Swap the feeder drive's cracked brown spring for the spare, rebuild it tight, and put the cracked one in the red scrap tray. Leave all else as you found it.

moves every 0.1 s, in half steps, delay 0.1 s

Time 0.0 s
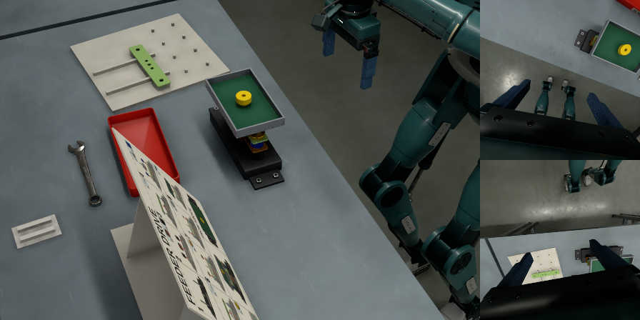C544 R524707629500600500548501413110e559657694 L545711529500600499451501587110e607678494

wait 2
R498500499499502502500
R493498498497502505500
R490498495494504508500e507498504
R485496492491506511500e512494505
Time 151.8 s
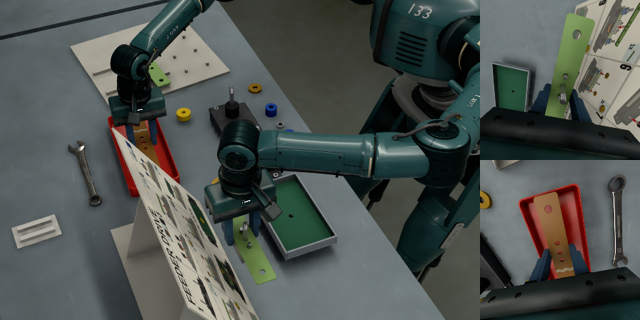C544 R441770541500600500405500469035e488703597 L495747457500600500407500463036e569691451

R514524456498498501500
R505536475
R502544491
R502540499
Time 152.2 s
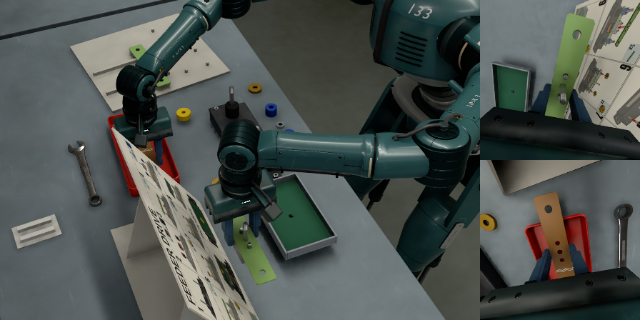C544 R444776533500600499405500468035e491707591 L495747457500600500407500463036e569691451

R501532502
R501532504
hold
hold
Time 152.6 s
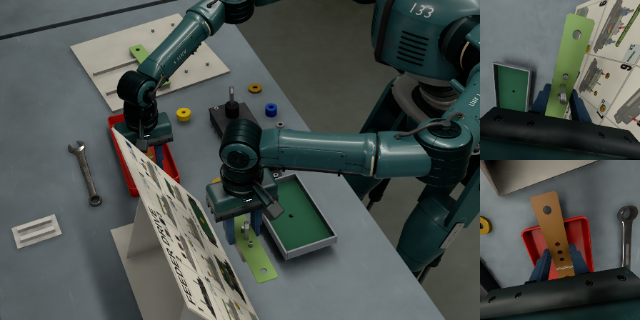C544 R444778533500600499405499468035e491708590 L495746457500600500407500464036e569691451

hold
R501532504504500499514
R501532504504500499511
hold
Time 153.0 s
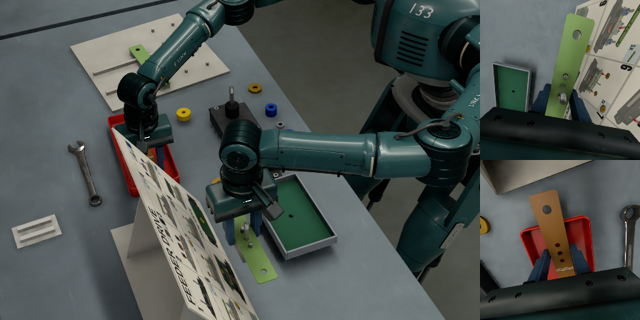C544 R444781533501600500405501468046e491710589 L495747457500600500407500463036e569692451

R501504502
R501500502
R501480502
R501456502500500500530
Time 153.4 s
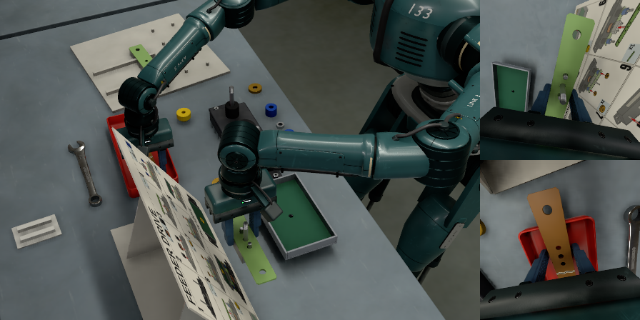C544 R444780533500600500405500468046e491709589 L495747457500600500407500463036e569691451

R498426509498498501500
R499416519500496500500e484444538
R496428549500496500500e481446562
R497452580500494500500e479456590
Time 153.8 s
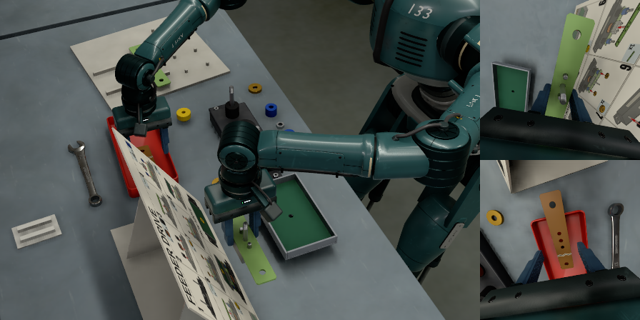C544 R444765538499600500406499466074e488699598 L495747456500600500407500463036e569691451

R494478604499494498500
R494492612499494498500
R495498614500494500500
R495500614500494500500
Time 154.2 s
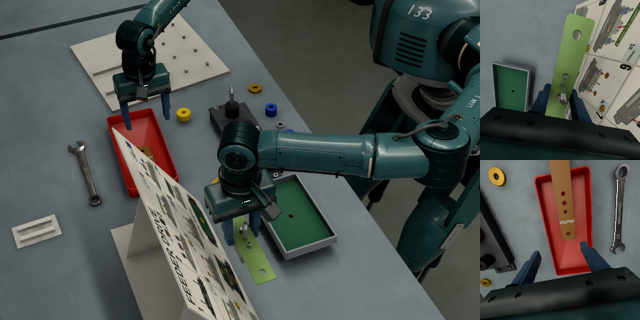C544 R442762561500600500408499462076e486695621 L495747457500600500407500463036e569692451

R495500614502494499500
R495500614502494499500
R495500614500492500500
R493500615499492498500
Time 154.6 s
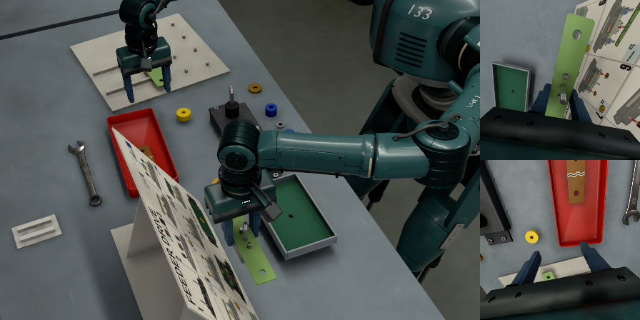C544 R441762585499600500410499457076e490694641 L495747457500600500407500463036e569692451

R494500612499494498500
R494500612500494500500e534496571
R494500612500494500500
R495500606502494499500
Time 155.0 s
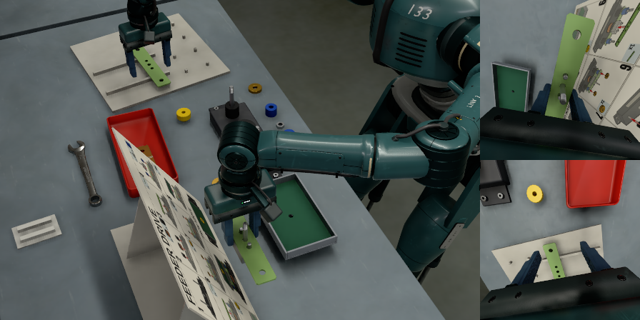C544 R440762608500600499412500453076e497694657 L495746457500600500407500463036e569692451

R496502591502496499500
R497506572500496500500
R498516549
R499524525500498500500
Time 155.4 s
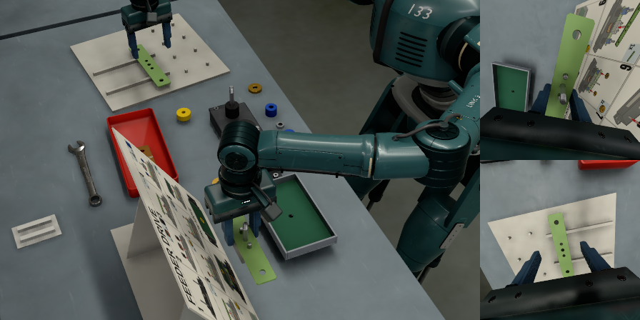C544 R439764624500600499413500450076e502696664 L495747457500600500407500463036e569692451

R500528508
R501526502
R500516500
hold
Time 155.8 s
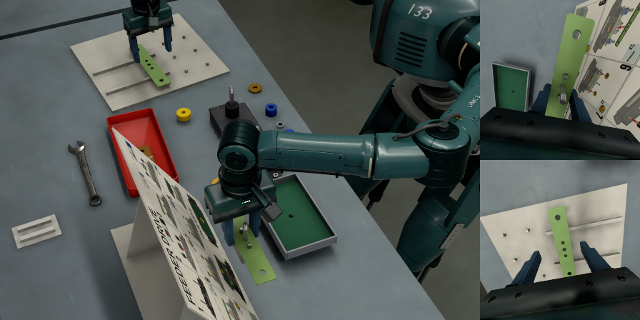C544 R439769625500600500413500450076e501698664 L495747457500600500407500463036e569692451

hold
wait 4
R497512497500504500474
R491526492500506500500
R494538494
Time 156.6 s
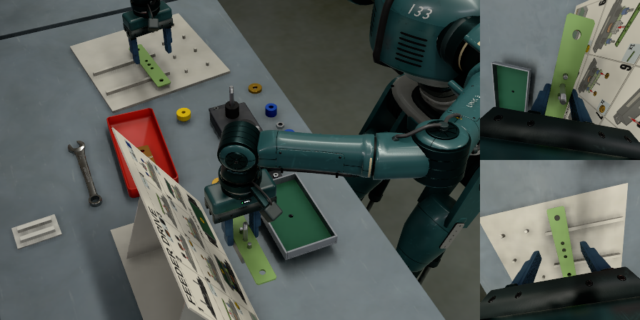C544 R439770625500600500413500451073e501698664 L495747457500600500407500463036e569692451

R498540499
R501532502
R500522500501500502500
R500510500
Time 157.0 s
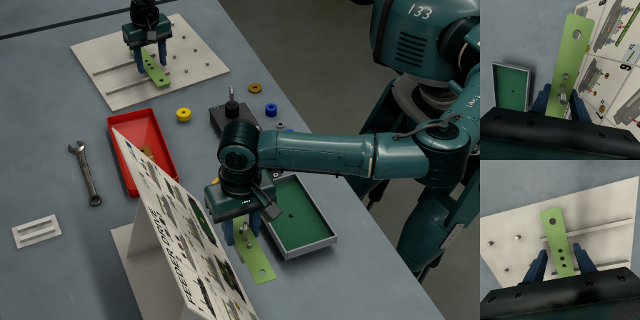C544 R438778624500600500412500452050e499701661 L495747457500600500407500463036e569692451

hold
R501500502
R500500500500500500460
R500500500500500500460
